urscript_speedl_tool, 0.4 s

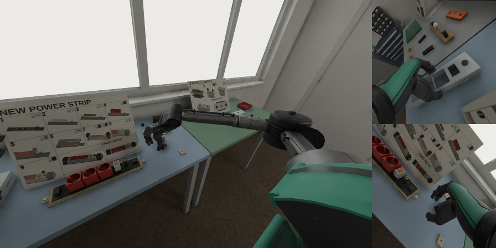R -109 404 416, 0 100 -1, -79 0 62, 42, tips 15 18 124, 23 75 126, 6 75 125, -10 40 66, -22 39 59. L -601 470 182, 0 100 0, 86 0 50, 53, tips 15 -12 124, 24 -80 125, 6 -80 125, -9 -41 58, -21 -39 53. Base. Camera 509, 5 55 83, 100 -9 0

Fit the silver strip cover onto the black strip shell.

speedl(in_tool([-0.001, -0.001, 0.001, 0.00, 0.00, 0.00]), a=5) # right
rq_move(144) # right
set_thumb([0.000, 0.000, 0.000]) # right
set_index([0.000, 0.000, 0.000]) # right
set_middle([0.000, 0.000, 0.000]) # right
set_ring([0.000, 0.000, 0.000]) # right
set_little([0.000, 0.000, 0.000]) # right
speedl(in_tool([-0.135, -0.023, -0.112, 0.02, 0.03, 0.63]), a=5) # left
rq_move(153) # left
set_thumb([0.000, 0.000, 0.000]) # left
set_index([0.000, 0.000, 0.000]) # left
set_middle([0.000, 0.000, 0.000]) # left
set_ring([-0.002, 0.000, -0.002]) # left
set_little([-0.001, -0.004, -0.004]) # left
set_base([0.000, 0.000, 0.000])
